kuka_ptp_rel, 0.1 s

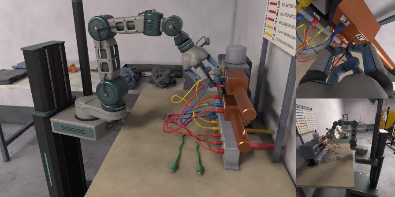R joints 14 -14 -12 107 -9 51 89, 633 -5 277, 56 9 -82, 17 -99 0, 3, tips 0 -12 158, 23 0 157, 0 10 157, 23 0 98. Torso joints 555. Base. Camera 757 -962 601, -35 86 -38, 93 36 -2

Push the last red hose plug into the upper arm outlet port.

PTP_REL {A1 -0.14, A2 0.00, A3 0.05, A4 -0.63, A5 0.02, A6 0.56, A7 0.15}
GRIP(0.0)
